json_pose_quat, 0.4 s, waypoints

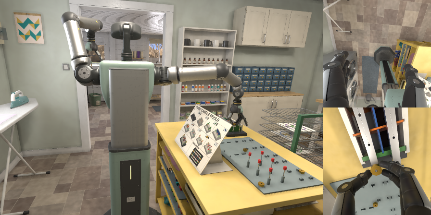R 86 -813 946, 0 -2 -100, -19 -98 2, 21, tips 0 -21 145, 23 14 145, 0 17 146, -23 83 143. L 509 225 1363, 0 0 -100, 0 -100 0, 126, tips 0 76 145, 23 -74 147, 0 -74 147, -23 -74 147. Base. Camera -1123 62 1432, 94 -23 -26, -23 -97 3
{"right": {"position": [0.086, -0.813, 0.946], "rotation": [0.012, 0.995, -0.096, -0.001], "gripper": 0.021, "thumb": [0.000, -0.021, 0.145], "index": [0.023, 0.014, 0.145], "middle": [0.000, 0.017, 0.146], "ring": [-0.023, 0.083, 0.143]}, "left": {"position": [0.509, 0.225, 1.363], "rotation": [0.001, -1.000, 0.000, 0.000], "gripper": 0.126, "thumb": [0.000, 0.076, 0.145], "index": [0.023, -0.074, 0.147], "middle": [0.000, -0.074, 0.147], "ring": [-0.023, -0.074, 0.147]}, "base": [0.000, 0.000, 0.000]}

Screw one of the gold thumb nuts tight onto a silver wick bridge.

{"right": {"position": [0.087, -0.819, 0.946], "rotation": [0.010, 0.936, 0.351, 0.003], "gripper": 0.036, "thumb": [0.000, -0.028, 0.145], "index": [0.023, 0.023, 0.146], "middle": [0.000, 0.025, 0.146], "ring": [-0.023, 0.097, 0.134]}}
